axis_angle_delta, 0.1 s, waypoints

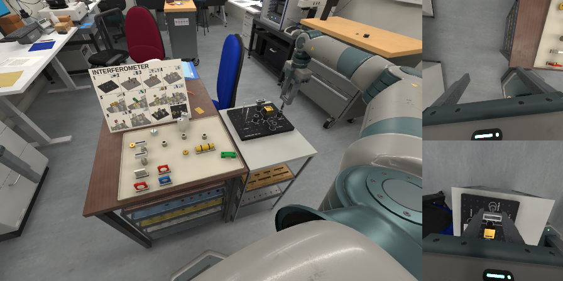R 542 -719 869, 0 0 -100, -97 26 0, 48. L 561 329 937, 0 0 -100, -1 -100 0, 128. Camera 123 -41 1339, 58 -34 -74, -50 -86 0

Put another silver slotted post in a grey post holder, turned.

right position: 0.0 0.0 -0.6; rotation: -0.82 0.45 -0.36 0.1; gripper: 3.8
left position: 0.0 0.0 0.0; rotation: 0.34 -0.94 -0.04 0.3
